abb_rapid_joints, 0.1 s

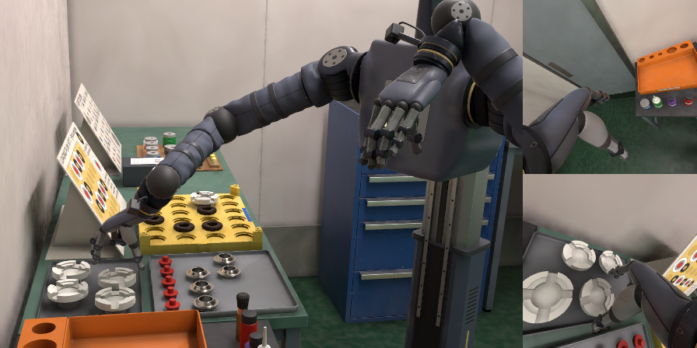R joints 50 47 -66 83 27 -82 96, 591 -388 897, 0 0 -100, 54 -84 0, 96, tips 15 -9 124, 24 101 126, 6 103 125, -10 40 66, -21 40 59. L joints 71 50 -31 124 67 -115 51, 468 250 1272, 0 0 -100, -100 0 0, 96, tips 15 12 123, 21 -106 124, 4 -106 125, -13 -107 122, -28 -104 102. Torso joints 805. Base. Camera 1276 875 1524, -63 -72 -28, -76 65 3
T_ROB_R: MoveAbsJ [49.6,47.3,-66.4,82.9,27.0,-81.7,96.3], vmax, fine, tool0;
T_ROB_R: g_MoveTo 96.0;
T_ROB_R: Set_thumb [15.1,-9.1,124.0];
T_ROB_R: Set_index [23.8,101.5,125.7];
T_ROB_R: Set_middle [6.3,103.0,125.2];
T_ROB_R: Set_ring [-9.8,39.8,66.1];
T_ROB_R: Set_little [-21.1,39.5,59.4];
T_ROB_L: MoveAbsJ [71.0,50.2,-30.6,123.8,66.9,-115.3,50.5], vmax, fine, tool0;
T_ROB_L: g_MoveTo 96.0;
T_ROB_L: Set_thumb [15.1,12.0,123.1];
T_ROB_L: Set_index [21.1,-105.7,124.2];
T_ROB_L: Set_middle [4.0,-106.2,125.3];
T_ROB_L: Set_ring [-12.5,-106.9,121.5];
T_ROB_L: Set_little [-28.1,-104.4,102.2];
Set_torso [805.1];
Set_base [0.0,0.0,0.0];

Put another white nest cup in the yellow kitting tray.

T_ROB_R: MoveAbsJ [49.7,46.6,-66.4,82.1,26.6,-81.3,96.4], vmax, fine, tool0;
T_ROB_R: g_MoveTo 95.8;
T_ROB_R: Set_thumb [15.2,-9.2,124.0];
T_ROB_R: Set_index [23.8,102.2,125.5];
T_ROB_R: Set_middle [6.3,103.2,125.2];
T_ROB_R: Set_ring [-9.9,39.7,66.0];
T_ROB_R: Set_little [-20.9,39.6,59.5];
T_ROB_L: MoveAbsJ [71.0,50.1,-30.6,123.9,67.0,-115.3,50.6], vmax, fine, tool0;
Set_base [0.1,0.0,0.0];
